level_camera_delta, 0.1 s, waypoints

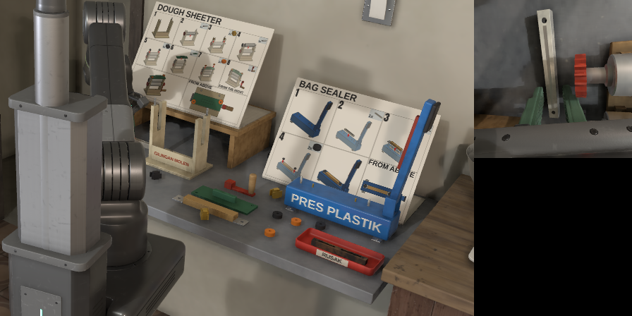R -252 847 2012, 12 98 19, -52 22 -82, 26. Base. Camera 866, 4 40 91, 100 -10 0

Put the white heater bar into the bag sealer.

R500500500502500499474 B500500500
